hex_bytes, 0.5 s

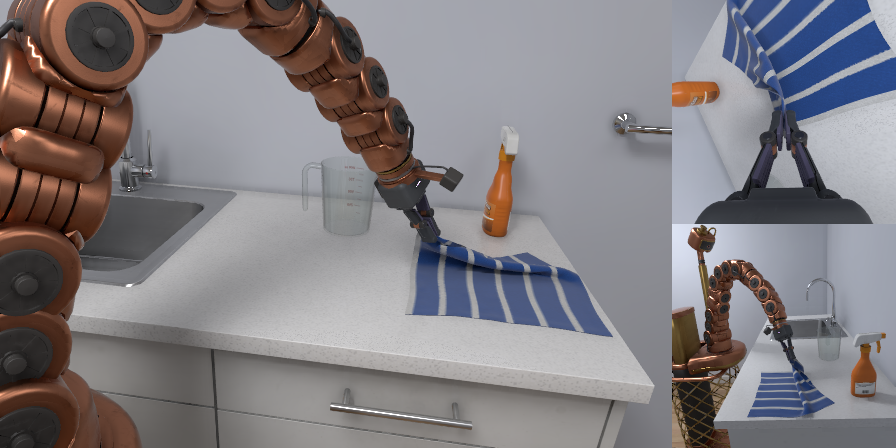R 175 319 779, 50 84 22, -49 48 -72, 2. Camera 1313, 2 37 93, 100 -4 0

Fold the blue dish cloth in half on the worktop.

8FAA347D5A078E19E6FFF
